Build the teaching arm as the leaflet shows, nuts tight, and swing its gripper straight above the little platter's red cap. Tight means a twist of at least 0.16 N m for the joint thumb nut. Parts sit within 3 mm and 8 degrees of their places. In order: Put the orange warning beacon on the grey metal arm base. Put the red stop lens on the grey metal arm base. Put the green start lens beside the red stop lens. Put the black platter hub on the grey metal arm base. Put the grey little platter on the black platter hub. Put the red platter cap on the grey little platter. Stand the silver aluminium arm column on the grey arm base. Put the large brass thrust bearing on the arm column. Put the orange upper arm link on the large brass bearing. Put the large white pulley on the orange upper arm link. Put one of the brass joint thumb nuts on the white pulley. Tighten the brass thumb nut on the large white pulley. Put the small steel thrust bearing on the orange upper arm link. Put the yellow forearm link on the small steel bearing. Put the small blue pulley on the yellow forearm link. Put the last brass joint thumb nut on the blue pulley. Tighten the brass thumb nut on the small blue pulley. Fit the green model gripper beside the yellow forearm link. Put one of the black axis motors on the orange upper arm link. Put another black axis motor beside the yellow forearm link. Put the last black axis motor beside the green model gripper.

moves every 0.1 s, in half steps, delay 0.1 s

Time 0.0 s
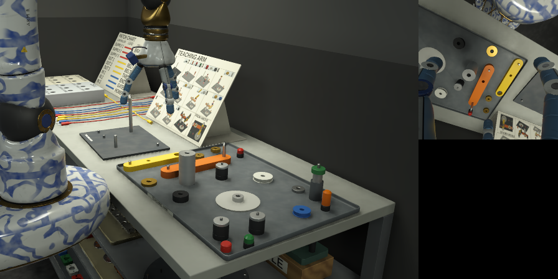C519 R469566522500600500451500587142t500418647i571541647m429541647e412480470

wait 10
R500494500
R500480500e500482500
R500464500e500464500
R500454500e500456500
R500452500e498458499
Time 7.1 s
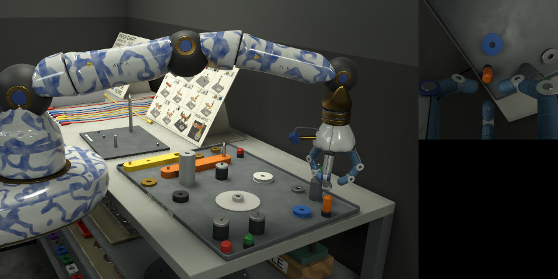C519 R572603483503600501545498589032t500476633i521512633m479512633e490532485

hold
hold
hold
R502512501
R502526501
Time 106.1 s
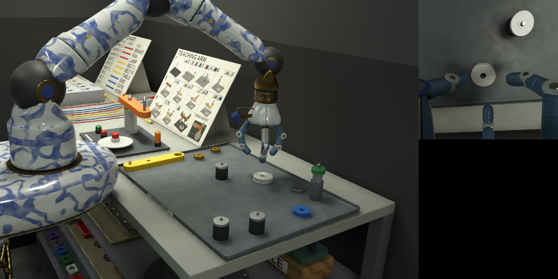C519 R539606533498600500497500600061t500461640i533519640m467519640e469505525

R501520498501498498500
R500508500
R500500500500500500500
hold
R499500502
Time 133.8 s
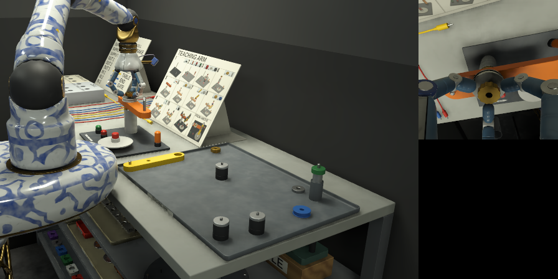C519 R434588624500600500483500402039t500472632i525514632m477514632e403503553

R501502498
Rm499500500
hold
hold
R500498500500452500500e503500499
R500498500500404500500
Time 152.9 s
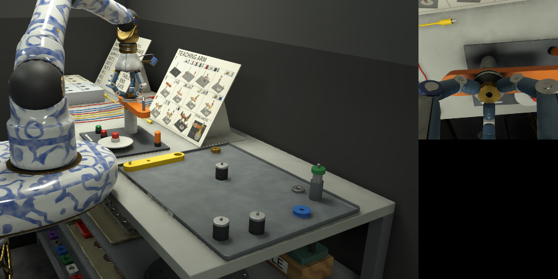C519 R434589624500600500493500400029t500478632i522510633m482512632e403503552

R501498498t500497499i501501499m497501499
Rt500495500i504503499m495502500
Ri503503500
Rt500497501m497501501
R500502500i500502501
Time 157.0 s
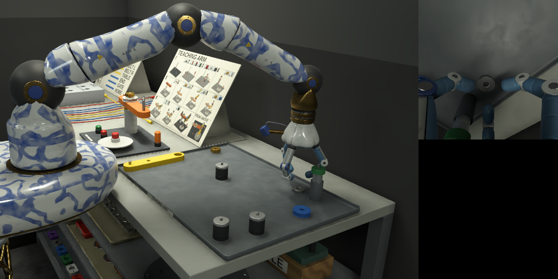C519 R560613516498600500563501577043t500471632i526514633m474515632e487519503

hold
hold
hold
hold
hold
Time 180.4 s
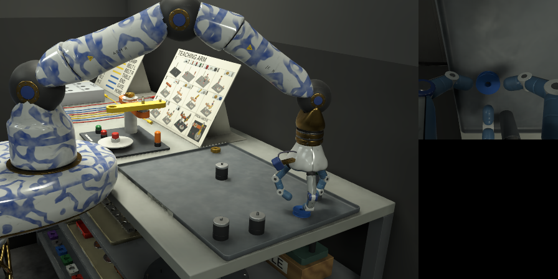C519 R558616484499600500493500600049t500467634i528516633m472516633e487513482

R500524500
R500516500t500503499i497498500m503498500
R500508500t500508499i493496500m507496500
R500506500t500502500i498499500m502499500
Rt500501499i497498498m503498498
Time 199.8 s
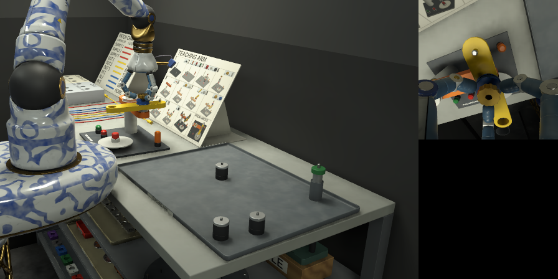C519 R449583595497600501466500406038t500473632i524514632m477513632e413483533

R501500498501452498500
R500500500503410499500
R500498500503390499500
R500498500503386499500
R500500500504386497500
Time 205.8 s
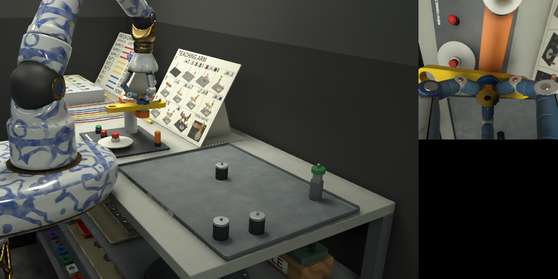C519 R450584595497600501600503499026t500479631i518510631m482510631e426481529

R499496497497614501500e470502509
R500496500497616501500
R500498500497614501500
R501498498497614501500
R500498500497614501500t500508495i491496495
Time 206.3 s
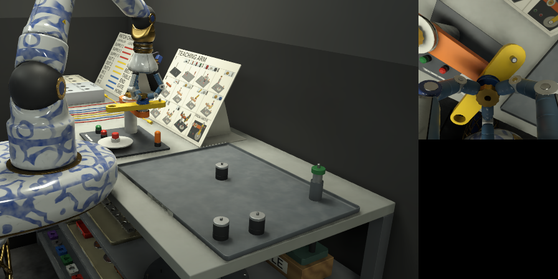C519 R450584595497600501547503412026t500479631i518510631m481510631e419482531

R500498500497610501500
R500498500497598501500t500506496i493497496m508494495
R498498499499566502500t500502499i497499499m503498499
R498498499499528502500t500499500i501500500m499500500
Rt500498500i501500500
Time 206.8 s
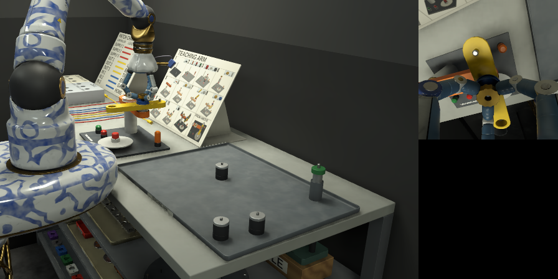C519 R449584595497600502467501406027t500478631i519510631m481511632e413483533

Rt500498500i501501499m498500499
Rt500498500i501501499m498501499
Rt500496500i503503500m496502500
Rt500496501i504503501m497503501
hold
R501500498500494500500m499502501
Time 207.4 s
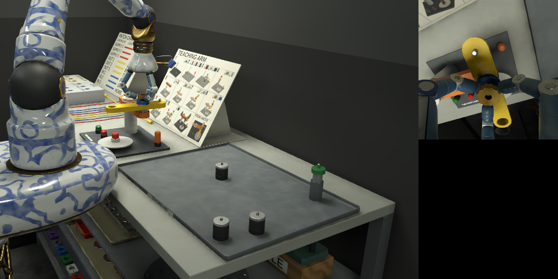C519 R449584595497600501466500406036t500473632i523513631m477512631e413483533

R500500500501454498500i501501501m499501501
R502498501504410497500
R500498500503390499500
R501498498503384499500
R500500500503386499500
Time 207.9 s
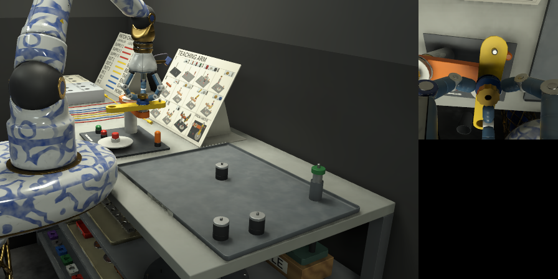C519 R450584595497600501522502402040t500472632i525514633m476514633e417482532

R500500500504386497500
R500500500504386497500
R500498500503386499500
R500498500503386499500
R501500498503386499500
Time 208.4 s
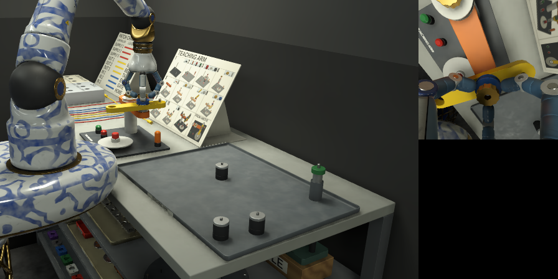C519 R449584595497600501596503472040t500472632i525514633m476514633e423481529

R501500498503386499500
R500500500503386499500
R500500500503386499500
R500500500503386499500
R500498500503388499500
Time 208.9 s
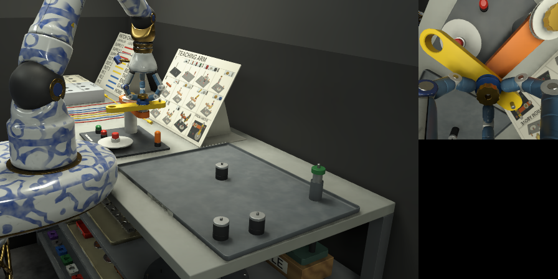C519 R449584595497600501569501572040t500472632i525514633m476514633e429481527

R500498500503384499500
R500500500504384497500
R500500500504386497500
R501500498503388499500
R500500500503386499500
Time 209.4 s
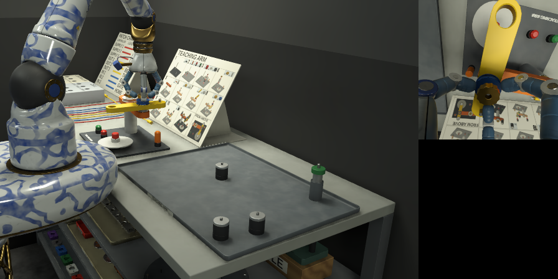C519 R449584595497600502481498598040t500472632i525514633m476514633e435481525

R500500500504384497500
R500500500504384497500e519504494
R500498500503386499500
R500498500503386499500
R501500498504386497500
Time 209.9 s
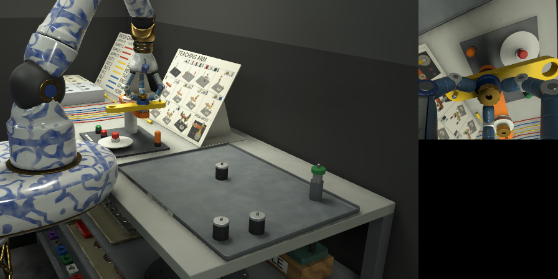C519 R449584595497600502405497530040t500472632i525514633m476514633e442483523

R501500498504386497500
R500500500504386497500
R502500501504388497500
R500500500503390499500
R500500500503400499500t500503500i498499500m502498500
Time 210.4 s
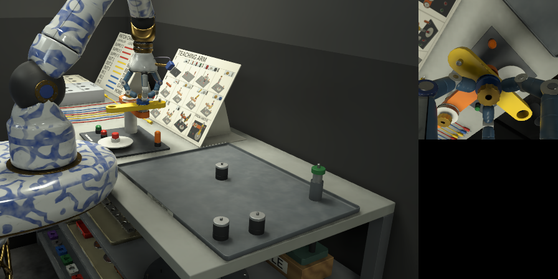C519 R449583595497600502436499423040t500472632i525514633m476514633e449485521

R500500500503434499500t500509500i493496500m507496500
R501500498501472498500t500506500i494497500m506497500
Rt500502499i496498498m504498498
Rt500504497i493496495m508496494
Rt500505496i492495494m509495493
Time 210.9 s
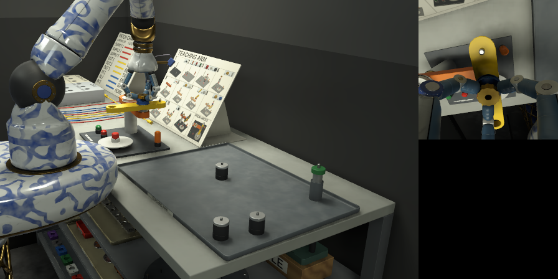C519 R449583595497600501482501402029t500478633i520511633m480512633e454487520

Ri493496496m508496495
R500498500500508500500t500506497i492496496m509495495
R500498500499548502500
R498498499496590503500
R498498499496610503500t500506497m509494495
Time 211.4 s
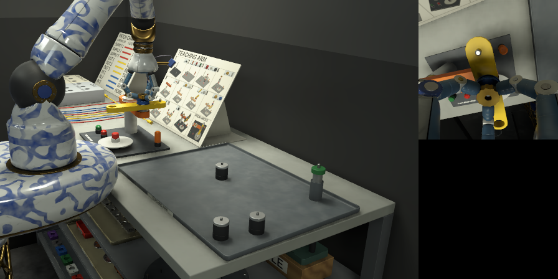C519 R450584595497600502468501405027t500479631i519510631m481511631e452487520

R500498500497614501500t500507496i490495494m510493494
R500498500497614501500t500508496i488494493m512492493
R500498500497614501500t500509496
R500498500496614503500
R500498500496616503500i487495493
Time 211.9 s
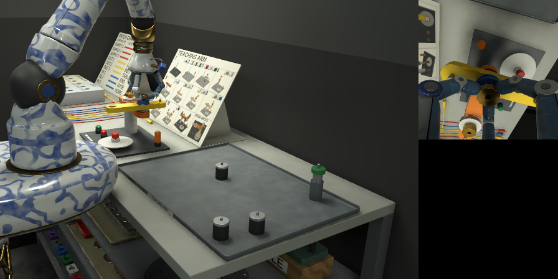C519 R449584595497600501402498481026t500479631i519510631m482511631e444483522

R500498500497614501500m511491492
R498498499497612501500
R500498500496614503500
R500498500496616503500
R500498500497614501500
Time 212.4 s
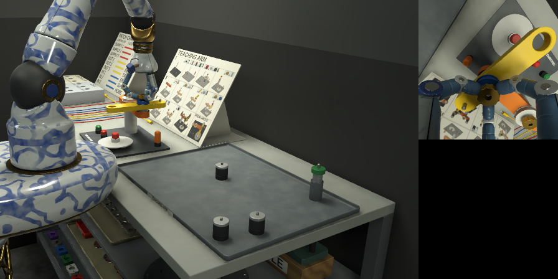C519 R449584595497600501437497578026t500480632i519510632m482511632e437482524

R500498500497614501500
R500498500498616504500
R501498498498614504500
R501498498497612501500
R501498498497616501500
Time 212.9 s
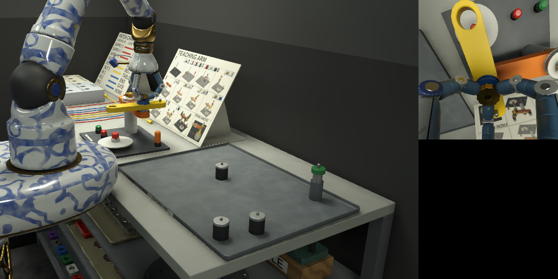C519 R449584595497600502528499596026t500479632i519510632m482511632e431481526

R500498500496616503500
R500498500496614503500
R501498498497612501500
R499498497497614501500
R499498497497614501500
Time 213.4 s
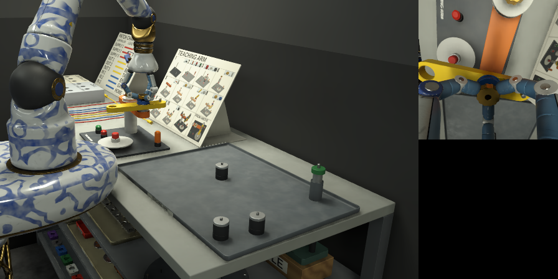C519 R450584595497600501598503520026t500479632i518510632m482511632e425481529

R501498498496616503500
R501498498496614503500
R500498500497614501500e469504511
R500498500497614501500
R498498499497614501500
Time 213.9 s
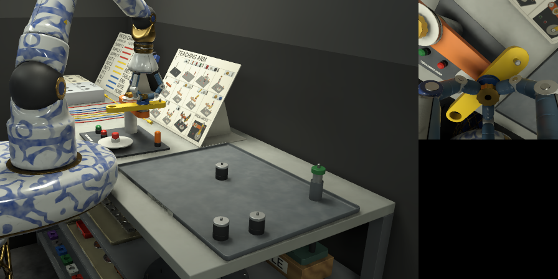C519 R449584595497600501556503417026t500479632i518510632m482511632e419482531

R501498498497612501500
R501498498497602501500t500507496i491496495m508493495
R500498500497566501500t500502498i497499498m503498498
R500498500499528502500t500499500i501500500m500501500
R500498500500508500500t500499500i501500500m499500500
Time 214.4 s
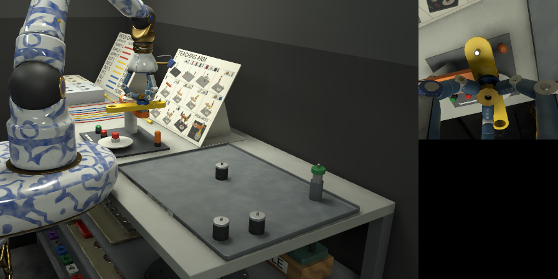C519 R449584595497600502469501405027t500479632i519510632m481511632e413483533

Rt500498500i501501500m499500500
Rt500498500i501501500m498500500
Rt500494500i504503499m496502499
Rt500495500i504503500m496502500
hold
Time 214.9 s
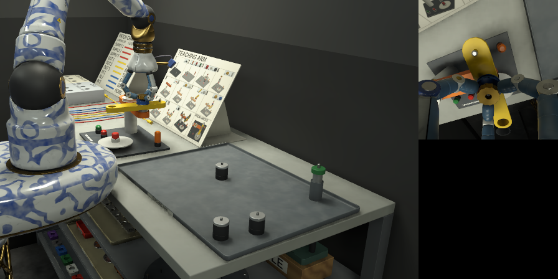C519 R449584595497600502466501406032t500476632i521511632m479512633e413483533

R501500498500492500500
R501500498500452500500
R500500500503410499500
R500498500503388499500
R501498498504384497500
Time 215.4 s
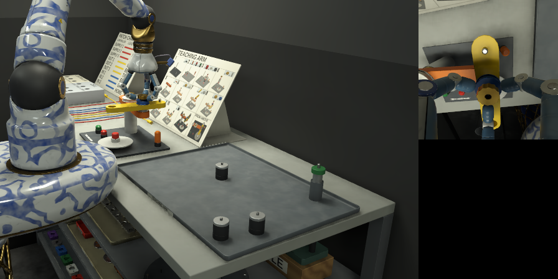C519 R449584595497600501500501400040t500471632i525514632m476514632e415482533

R500500500504386497500
R500500500503386499500
R500498500503388499500
R500498500503386499500
R500500500503386499500
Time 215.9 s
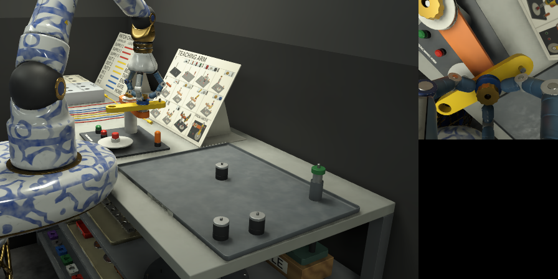C519 R449584595497600501582503443040t500471632i525514632m476514632e422481530

R502500501503386499500
R501500498504386497500
R501500498504384497500
R500500500503386499500
R500498500503386499500
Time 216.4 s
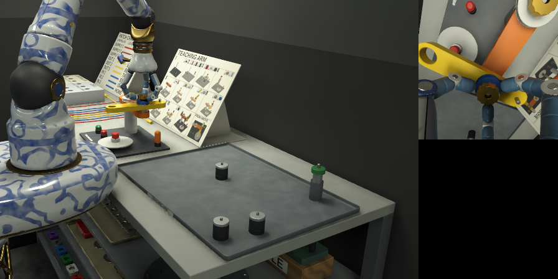C519 R449584595498600502583501555040t500471632i525514632m476514632e427481527

R500498500503386499500
R500500500503388499500
R500500500503388499500
R500500500503386499500
R500500500504386497500
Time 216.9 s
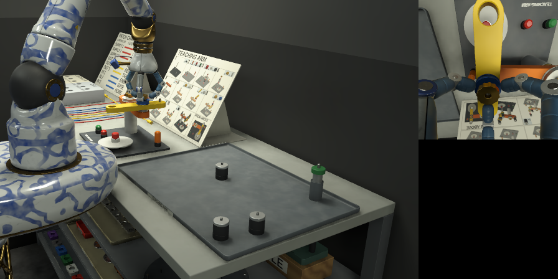C519 R449584595497600502492498600040t500471632i525514632m476514632e434481525

R500500500504386497500
R501500498504384497500
R500498500503386499500
R500500500501386498500
R500500500504386497500e519506494
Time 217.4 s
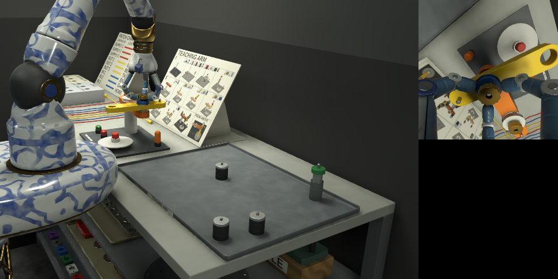C519 R449583595497600502408496540040t500471632i525514632m476514632e441482523

R500500500504386497500
R501498498504388497500
R501500498503386499500
R500500500503386499500
R500500500504390497500
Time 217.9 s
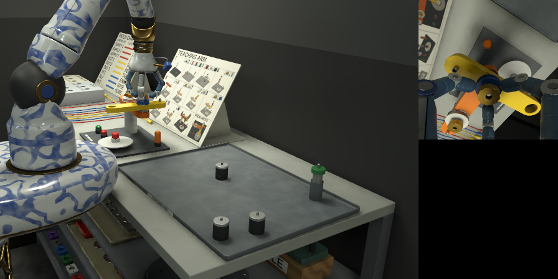C519 R450583595497600502415498447040t500471632i525514632m476514632e448485521

R500500500504398497500t500504500i498499500m502499500
R500500500503434499500t500509500i493496500m507496500
R500500500500472500500t500512500i490495500m510494500
Rt500499500i499500499m502499499
R501500498t500500498i497499497m504498496
